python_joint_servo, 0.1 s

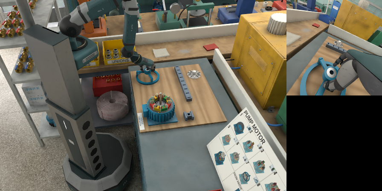R joints 36 60 130 -50 27, 417 -226 79, 25 16 -96, 54 -84 0, 37, tips 15 11 124, 15 82 125, 6 44 71. Torso joints 859. Base. Camera -682 -1039 1113, 58 45 -68, 59 -81 -4
arm.servo_j([0.633, 1.049, 2.266, -0.877, 0.468])
arm.gripper.move(0.037)
arm.move_thumb(0.015, 0.011, 0.124)
arm.move_index(0.015, 0.082, 0.125)
arm.move_middle(0.006, 0.044, 0.071)
torso.move(0.859)
base.move(0.000, 0.000, 0.000)

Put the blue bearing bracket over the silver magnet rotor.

arm.gripper.move(0.035)
arm.move_middle(0.006, 0.043, 0.073)
